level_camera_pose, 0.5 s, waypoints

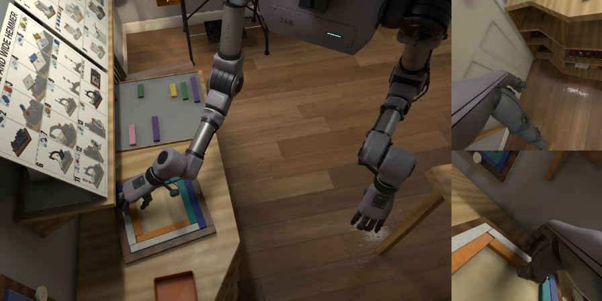R -321 1026 483, -25 96 -11, -87 -28 -40, 32, tips 15 23 124, 23 71 126, 5 70 125, -11 40 66, -27 38 59. L 394 965 454, 18 92 34, 42 -38 82, 96, tips 15 12 123, 26 -105 124, 5 -106 125, -16 -106 122, -40 -102 103. Base. Camera 1881, -2 82 57, 100 3 0
R420757371475596489413472460032t500500500i500500500m500500500r500500500l500500500 L598741363518592534542462582096t500500500i500500500m500500500r500500500l500500500 B500500500

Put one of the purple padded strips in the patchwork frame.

R426754386488598482447478418032l500500499
